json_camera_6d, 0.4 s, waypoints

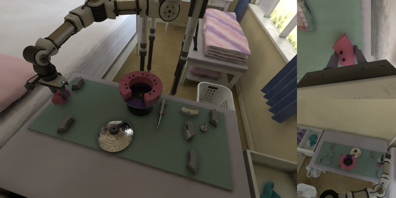R -440 -20 696, -7 64 76, -96 -24 11, 44. Base. Camera 604, 7 -64 -76
{"arm": {"position": [-0.440, -0.020, 0.696], "rotation": [-0.258, 0.727, -0.636, -0.963, -0.243, 0.113], "gripper": 0.044}, "base": [0.000, 0.000, 0.000]}

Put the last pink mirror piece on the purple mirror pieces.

{"arm": {"position": [-0.400, -0.052, 0.644], "rotation": [-0.113, 0.754, -0.648, -0.991, -0.128, 0.024], "gripper": 0.041}, "base": [0.000, 0.000, 0.000]}
